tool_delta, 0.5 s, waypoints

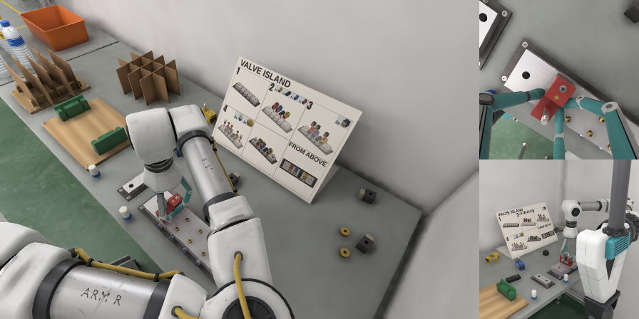R -160 632 374, -2 100 3, 81 3 -59, 18, tips 0 -31 198, 1 6 197, -8 5 196. Base. Camera 696, 2 75 66, 100 -2 0

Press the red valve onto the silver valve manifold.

R500500508503499500503t500539487i494471491m509476491 B500499500
